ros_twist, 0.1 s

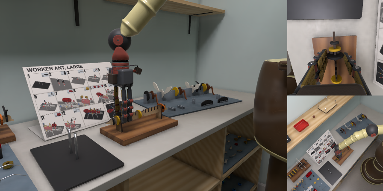R 305 645 86, 0 0 -100, 94 34 0, 48. Base. Camera -431 849 338, 90 -36 -23, -37 -93 0

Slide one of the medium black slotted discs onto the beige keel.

twist: {linear: {x: -0.001, y: 0.000, z: -0.016}, angular: {x: 0.00, y: 0.00, z: 0.00}}
gripper: {position: 0.043}
cmd_vel: {linear: {x: 0.000, y: 0.000}, angular: {z: 0.00}}
